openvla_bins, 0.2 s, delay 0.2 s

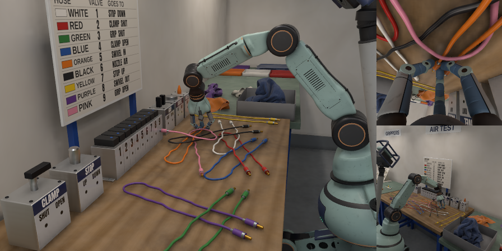R 61 4 1447, 16 76 62, -89 -16 43, 11, tips 0 -19 148, 8 6 147, -8 7 147. Base. Camera 461, -1 -95 -30

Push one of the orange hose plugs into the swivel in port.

128 128 128 128 128 128 48 128 131 125 125 126 124 132 126 124 128 128 128
